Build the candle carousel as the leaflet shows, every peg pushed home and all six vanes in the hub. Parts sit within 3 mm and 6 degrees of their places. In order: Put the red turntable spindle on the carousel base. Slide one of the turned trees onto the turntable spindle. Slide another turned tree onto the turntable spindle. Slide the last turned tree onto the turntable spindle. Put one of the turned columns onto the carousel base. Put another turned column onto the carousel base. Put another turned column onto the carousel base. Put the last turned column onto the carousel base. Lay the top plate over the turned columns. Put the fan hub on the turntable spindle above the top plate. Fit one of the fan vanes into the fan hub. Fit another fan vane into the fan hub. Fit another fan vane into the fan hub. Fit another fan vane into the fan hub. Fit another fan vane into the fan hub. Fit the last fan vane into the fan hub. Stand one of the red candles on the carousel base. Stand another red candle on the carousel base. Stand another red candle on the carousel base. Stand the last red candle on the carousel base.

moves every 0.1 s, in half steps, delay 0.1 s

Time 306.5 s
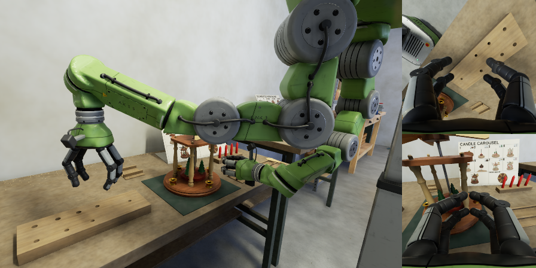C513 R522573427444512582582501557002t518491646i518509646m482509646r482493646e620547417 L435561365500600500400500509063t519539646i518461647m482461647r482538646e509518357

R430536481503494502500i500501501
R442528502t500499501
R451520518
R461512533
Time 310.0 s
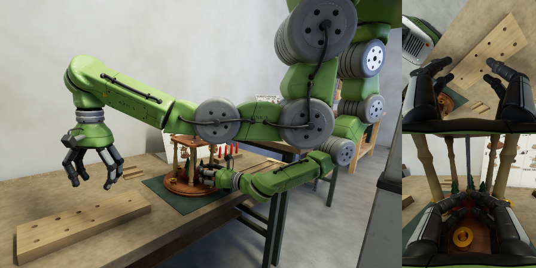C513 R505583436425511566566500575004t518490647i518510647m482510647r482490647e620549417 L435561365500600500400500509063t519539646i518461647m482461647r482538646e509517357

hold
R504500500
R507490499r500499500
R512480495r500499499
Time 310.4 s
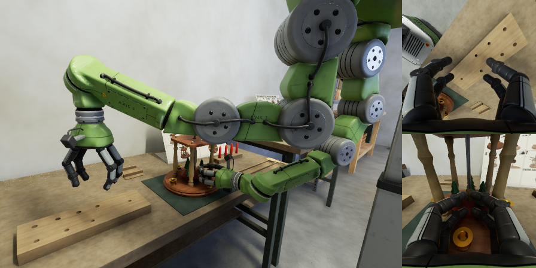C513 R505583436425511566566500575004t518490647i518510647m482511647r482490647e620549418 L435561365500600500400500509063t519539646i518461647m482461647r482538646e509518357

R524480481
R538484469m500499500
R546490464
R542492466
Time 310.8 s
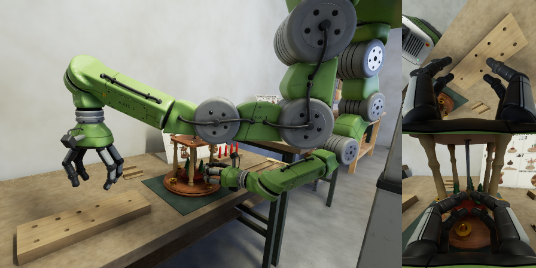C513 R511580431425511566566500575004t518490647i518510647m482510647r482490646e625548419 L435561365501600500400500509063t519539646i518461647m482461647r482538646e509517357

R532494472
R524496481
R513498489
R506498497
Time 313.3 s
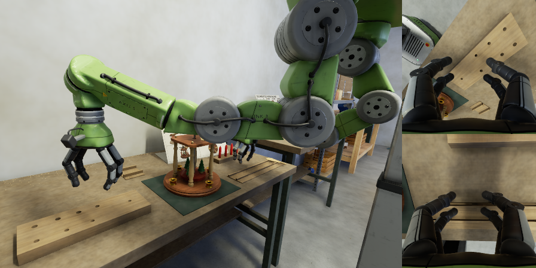C513 R557588496487599510574503567047t518468647i518532647m482531647r482468646e613537433 L435561366500600500400500509063t519539646i518461647m482461647r482538646e509517357

R570516592496502491500
R589508578493502492500
R600500563493502492500
R608492549495502493500
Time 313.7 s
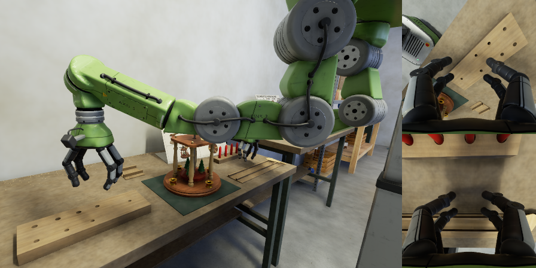C513 R572591514492600505574502567047t518468647i518532647m482531647r482468646e612534443 L435561366500600500400500509063t519539646i518461647m482461647r482538646e509517357

R611488539495502493500
R608488533495500493500
R598488530495500493500
R583494524495500493500
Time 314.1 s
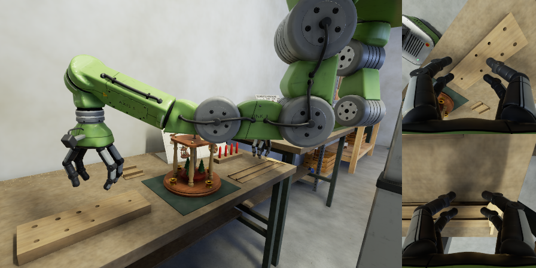C513 R593589521496600501575502567047t518468647i518532647m482531647r482468646e617531447 L435561365500600500400500509063t519539646i518461647m482461647r482538646e509517357

R567500519497502494500
R543508513
R524514507
R509510500
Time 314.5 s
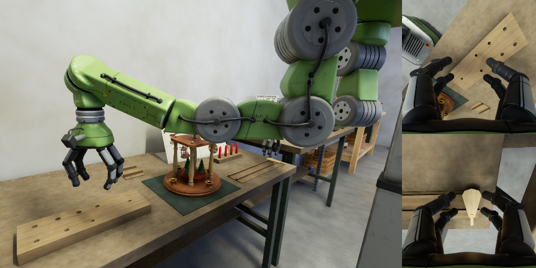C513 R605589525499600499575501566047t518468647i518532647m482531647r482468646e619531449 L435561366500600500400500509063t519539646i518461647m482461647r482538646e509517357

hold
hold
hold
hold
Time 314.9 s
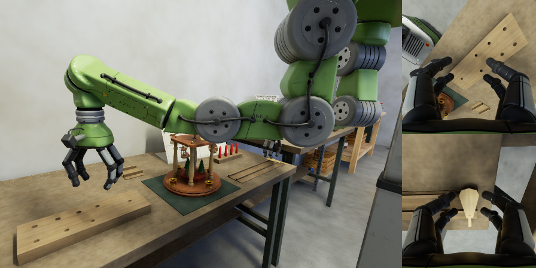C513 R606590525499600499575501566047t518468647i518532647m482531647r482468646e619531449 L435561366500600500400500509063t519539646i518461647m482461647r482538646e509517357

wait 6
R498512499
R498526499498498499500
R498532499
R500526500
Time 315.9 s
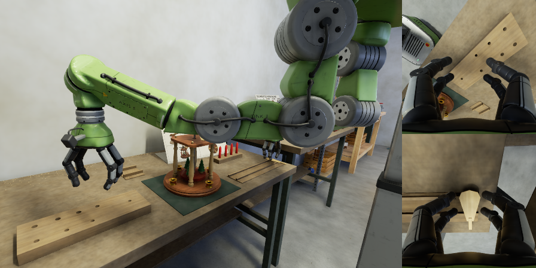C513 R605595525500600498575501567047t518468647i518532647m482531647r482468646e618532450 L435561366500600500400500509063t519539646i518461647m482461647r482538646e509517357

R501516498
R503504499502500501500
hold
hold
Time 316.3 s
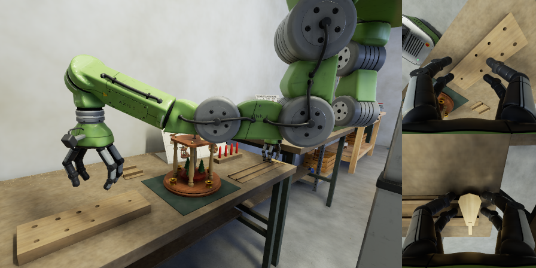C513 R605597525500600499575501567047t518468647i518532647m482531647r482468646e618533449 L435561366500600500400500509063t519539646i518461647m482461647r482538646e509517357

hold
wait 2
Rt500506500i500495500m500494500r500505500
Rt500512500i500489500m500489500r500511500
Ri500488500m500489500r500512500
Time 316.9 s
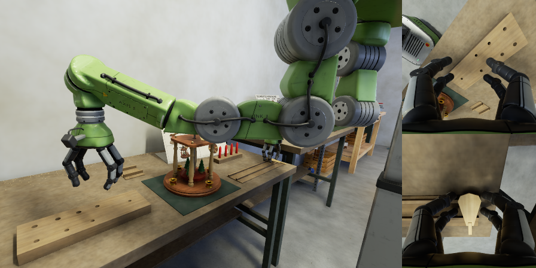C513 R605597525500600499575501567042t518471647i518530647m482529647r482470646e618533449 L435561366500600500400500509063t519539646i518461647m482461647r482538646e509517357

Rt500504499i500495499m500495499r500505499
Rt500505497i500492497m500490496r500508497
Rt500506497i500490496m500488496r500510496
Ri500491497m500489497
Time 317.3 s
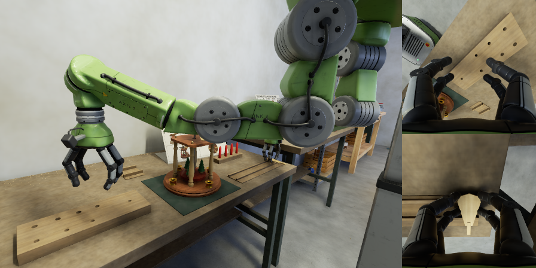C513 R605597525500600499575501567030t519477646i518523646m482524646r482475646e618533449 L435561366500600500400500509063t519539646i518461647m482461647r482538646e509517357

Ri500492498m500490497
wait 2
R503490499
R503478499
R501470498
R501470498
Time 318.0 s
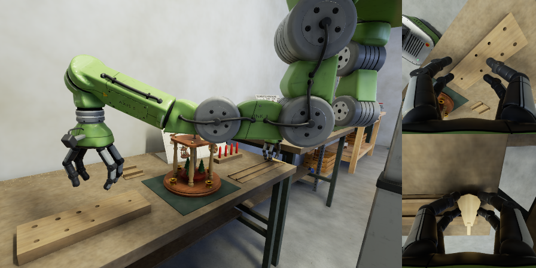C513 R606594525500600499575501567030t519477646i518523646m482524646r482476646e619532449 L435561366500600500400500509063t519539646i518461647m482461647r482538646e509517357

R501474498
R502480501
hold
R500496500
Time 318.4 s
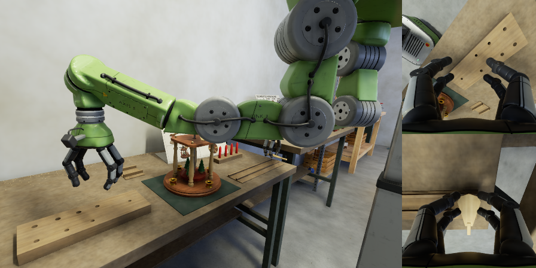C513 R606589525500600499575501567030t519477646i518523646m482524646r482476646e618531449 L435561366500600500400500509063t519539646i518461647m482461647r482538646e509517357

hold
hold
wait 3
R488492493499500502500
R468484487498502503500
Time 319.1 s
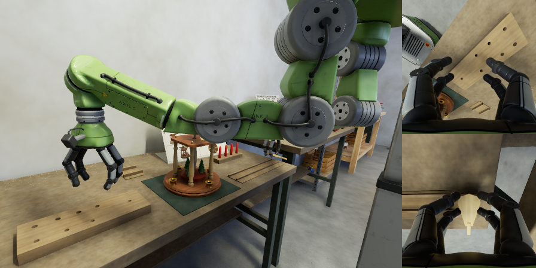C513 R605589525500600499575501566030t519477646i518523646m482524646r482476646e618530450 L435561366500600500400500509063t519539646i518461647m482461647r482538646e509517357

R442474477497504505500
R425468470493506508500
R411462466492506509500
R406458463494506510500
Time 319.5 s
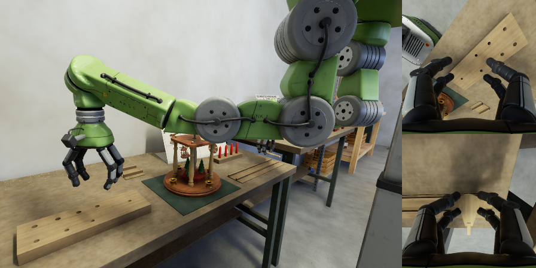C513 R590583519495600496577507564030t519477646i518523646m482524646r482476646e615529448 L435561366500600500400500509063t519539646i518461647m482461647r482538646e509517357

R403458464494506510500
R404458462493506512500
R403458464493506512500
R404458462493506512500
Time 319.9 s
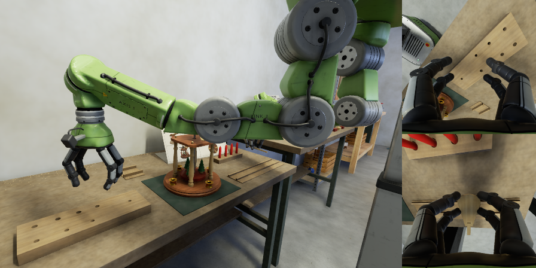C513 R569574512487599492579515560030t519477646i518523646m482524646r482476646e610527448 L435561366500600500400500509063t519539646i518461647m482461647r482538646e509517357

R404458462493506512500
R404458462493506512500
R403458464493506512500
R404458462493506512500
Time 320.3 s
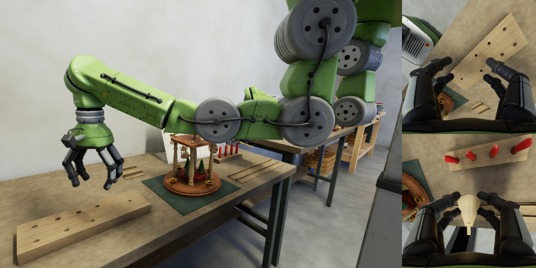C513 R549566505480597489580523556030t519477646i518523646m482524646r482476646e603525450 L435561366500600500400500509063t519539646i518461647m482461647r482538646e509517357

R404458462493506512500
R406458463493506512500
R406458463495506513500
R406458463495506513500
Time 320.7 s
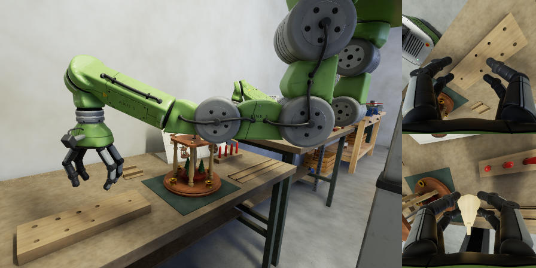C513 R528558497472595486580531551030t519477646i518523646m482524646r482476646e595523451 L435561366500600500400500509063t519539646i518461647m482461647r482538646e509517357

R406458463496506511500
R405458465496506511500
R405458465495506513500
R406458463495506513500
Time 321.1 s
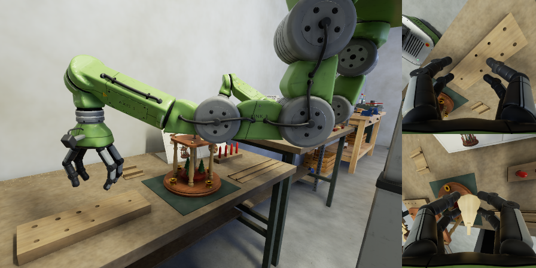C513 R508549490465592484579539547030t519477646i518523646m482524646r482476646e585520453 L435561365500600500400500509063t519539646i518461647m482461647r482538646e509517357

R408458464497508514500
R409458465497508514500
R416462469496506511500
R429468472497504510500
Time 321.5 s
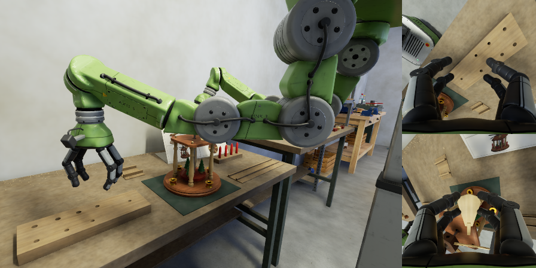C513 R489541483457589483578546542030t519477646i518523646m482524646r482476646e574515453 L435561365500600500400500509063t519539646i518461647m482461647r482538646e509517357

R453476469500504509500
R477482464498504508500
R498490467
R508496473
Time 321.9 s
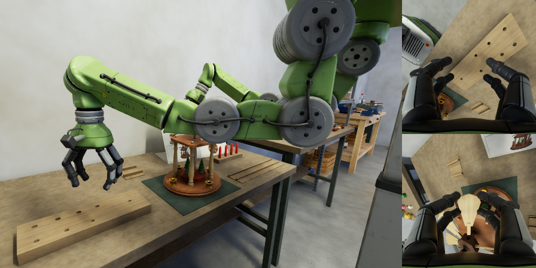C513 R481537476453586482577550539030t519477646i518523646m482524646r482476646e571515450 L435561365500600500400500509063t519539646i518461647m482461647r482538646e509517357

R511498485
hold
hold
hold
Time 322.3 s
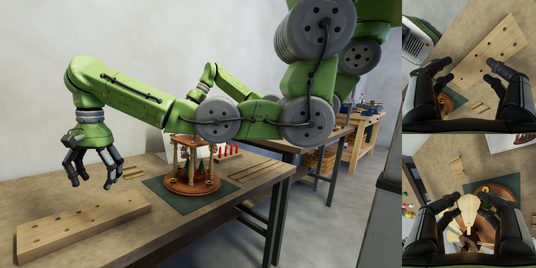C513 R482537474453586482577550539030t519477646i518523646m482524646r482476646e572516449 L435561365501600500400500509063t519539646i518461647m482461647r482538646e509517357

hold
hold
R504498500
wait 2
R504500500
hold
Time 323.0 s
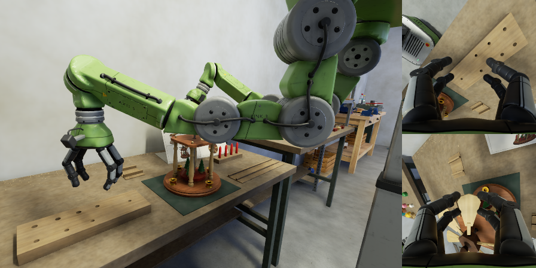C513 R482537474453586482577550539030t519477646i518523646m482524646r482476646e572516449 L435561365501600500400500509063t519539646i518461647m482461647r482538646e509517357

R504498500
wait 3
R503498499502500501500
R502498497503498499500
R504498493
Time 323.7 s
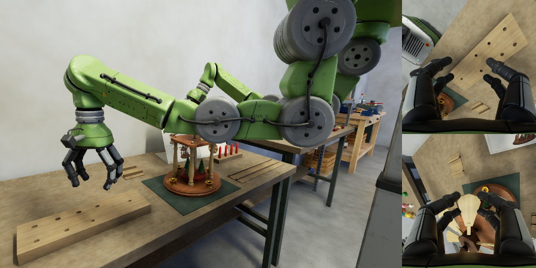C513 R482537474453586483577550540030t519477646i518523646m482524646r482476646e572516449 L435561365501600500400500509063t519539646i518461647m482461647r482538646e509517357

R505498491
R508500491
R508498491
R508498491
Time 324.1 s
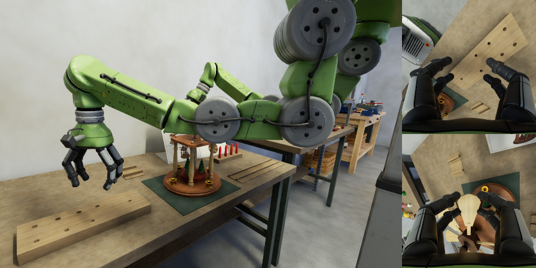C513 R483538473453587483577549541030t519477646i518523646m482524646r482476646e573516448 L435561365501600500400500509063t519539646i518461647m482461647r482538646e509517357

R508498491
R508500491
R508500491
R508498491
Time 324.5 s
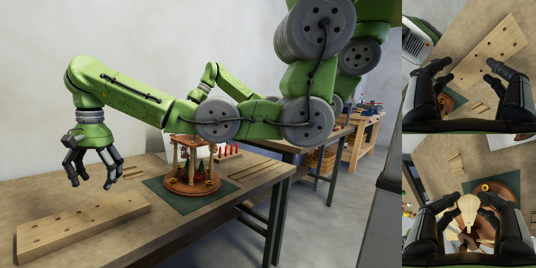C513 R484538471453587483577549541030t519477646i518523646m482524646r482476646e574517447 L435561365501600500400500509063t519539646i518461647m482461647r482538646e509517357

R508498491
R508498491
R509500489
hold
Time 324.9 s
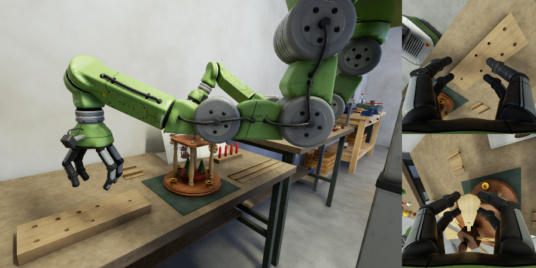C513 R485538469453587483577549541030t519477646i518523646m482524646r482476646e574518446 L435561365501600500400500509063t519539646i518461647m482461647r482538646e509517357

hold
R503496499
hold
R504498497
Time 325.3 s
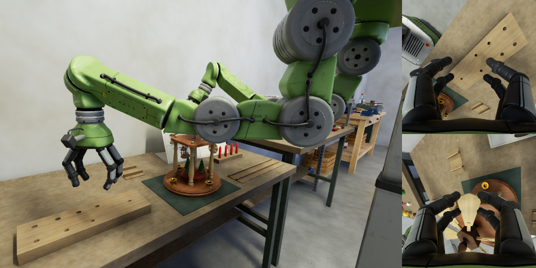C513 R485537469453587483577549541030t519477646i518523646m482524646r482476646e574518446 L435561366501600500400501509063t519539646i518461647m482461647r482538646e509517357

hold
hold
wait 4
R510498499499506502500t499505499i501492498m501490497r501511497
R515498502499514502500
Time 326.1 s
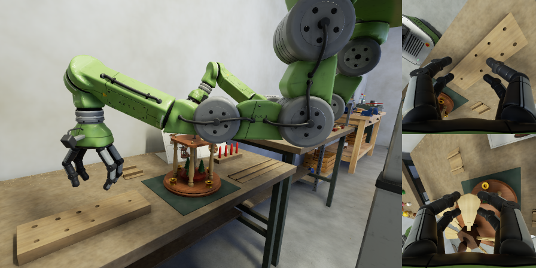C513 R485538469453587483577549540030t519477646i518523646m482524646r482476646e575519446 L435561366501600500400500509063t519539646i518461647m482461647r482538646e509517357

R523500504500522500500
R526498503500526500500
R525500500498522499500
R520500497498516499500
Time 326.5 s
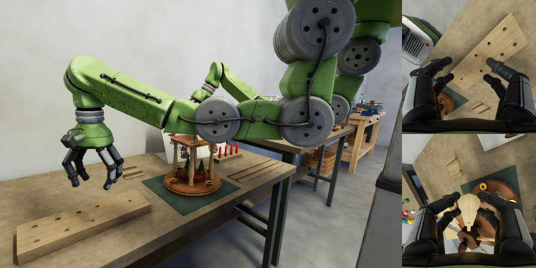C513 R489538470450586491582550528030t518477646i518523646m482524646r482476646e579522443 L435561365501600500400501509063t519539646i518461647m482461647r482538646e509517357

R512498495498510499500
R506498494
hold
hold
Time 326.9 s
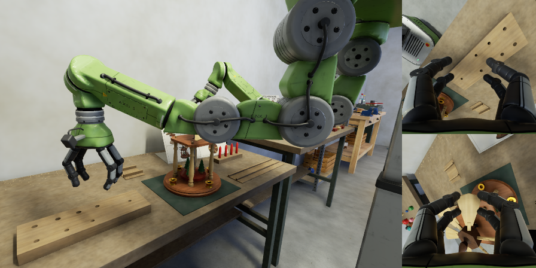C513 R490537471450586494584550523030t518477646i518523646m482524646r482476646e580523443 L435561366501600500400501509063t519539646i518461647m482461647r482538646e509517357

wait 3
R503498499500500500500
hold
R504498497
hold
R503498499
hold
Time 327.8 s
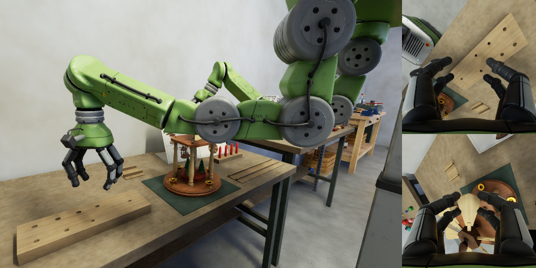C513 R490537471450587494584550523030t518477646i518523646m482524646r482476646e580523443 L435561365501600500400500509063t519539646i518461647m482461647r482538646e509517357

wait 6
R504498497t500504499i500494499m500492498r500508498
R505500496t500502499i500498499m500497499r500503499
Rt500499500i500501500m500501500r500499500
R503500495i500501500m500501500
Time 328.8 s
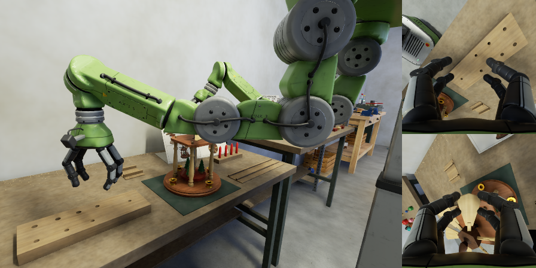C513 R490538471450587494584550523031t518477646i518524646m482524646r482475646e580523443 L435561366501600500400500509063t519539646i518461647m482461647r482538646e509517357

Rt500498500i500501500m500502500r500498500
Rt500498500i500502500m500502500r500498500
Rt500494500i500504500m500505500r500495500
Rt500493500i500506500
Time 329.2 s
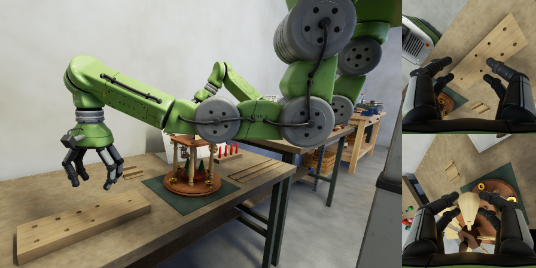C513 R490538470450587494584550523036t518474647i518526646m482526646r482474646e580523442 L435561365500600500400500509063t519539646i518461647m482461647r482538646e509517357

Rt500495500m500504500
Rt500499500i500502500r500498500
hold
hold
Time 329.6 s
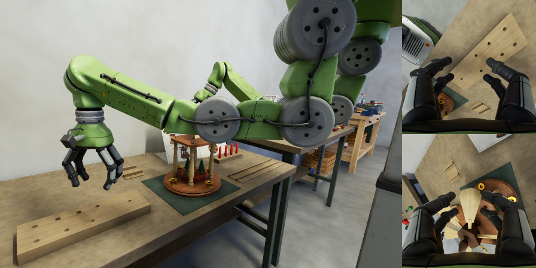C513 R490538470450587494584550523047t518468647i518531646m482531646r482469646e580523442 L435561365501600500400500509063t519539646i518461647m482461647r482538646e509517357

R511486501
R518474501
R520470502
R517476503
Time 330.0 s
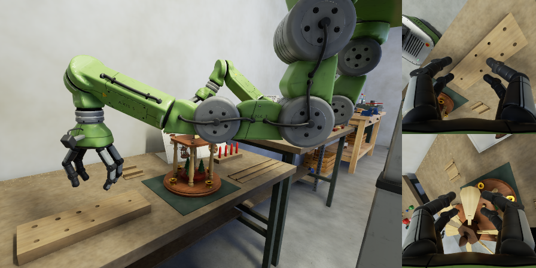C513 R492534470450587494584550523047t518469647i518531646m482531646r482469646e580522443 L435561365501600500400500509063t519539646i518461647m482461647r482538646e509517357

R511484501
hold
hold
hold
R506500510497512498500t500505500i500495500m500495500r500504500
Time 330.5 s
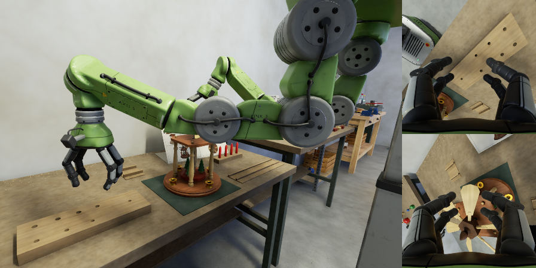C513 R493532470450587494584550523047t518469647i518531646m482531646r482469646e580521443 L435561365501600500400501509063t519539646i518461647m482461647r482538646e509517357

R509500521494524494500
R512504536491542492500t500505500
R516508546487556490500t500505500i500495500m500496500r500504500
R522514551485566489500m500496500r500504500
